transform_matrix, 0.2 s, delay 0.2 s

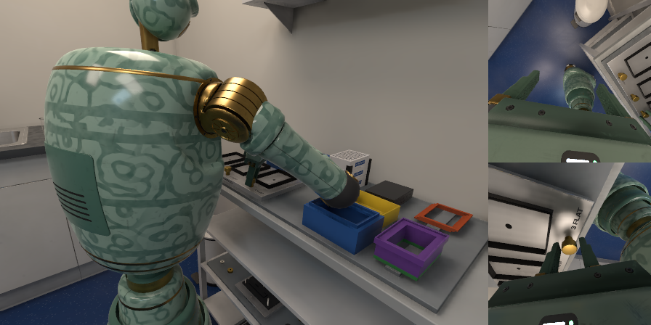R 332 -127 60, -3 25 -97, -99 -15 0, 36. L 380 345 219, 0 0 -100, 29 -96 0, 110. Base. Camera -361 -533 400, 80 50 -33, 53 -85 1
right matrix: 0.150 -0.988 -0.034 0.332 -0.956 -0.153 0.251 -0.127 -0.253 -0.005 -0.967 0.060; gripper: 0.036
left matrix: 0.958 0.287 0.005 0.380 0.287 -0.958 0.004 0.345 0.005 -0.002 -1.000 0.219; gripper: 0.110
base: 0.000 0.000 0.000

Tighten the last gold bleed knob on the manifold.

right matrix: 0.155 -0.988 -0.002 0.333 -0.986 -0.155 0.063 -0.126 -0.063 -0.008 -0.998 0.060
left matrix: 0.958 0.288 0.004 0.380 0.288 -0.958 0.004 0.345 0.005 -0.002 -1.000 0.218
